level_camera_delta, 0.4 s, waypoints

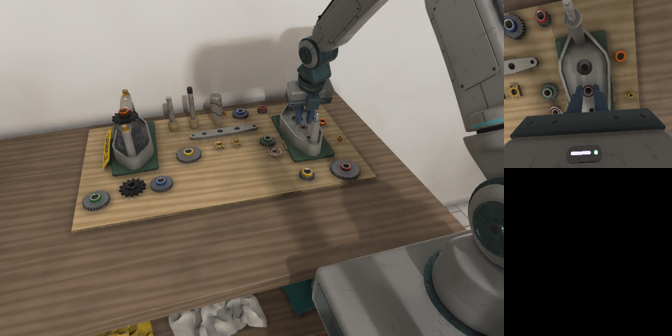R 138 541 851, -4 97 24, 99 0 16, 19. Base. Camera 613, 0 64 77, 100 1 0

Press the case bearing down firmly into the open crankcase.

R500501494500500500489 B500500500
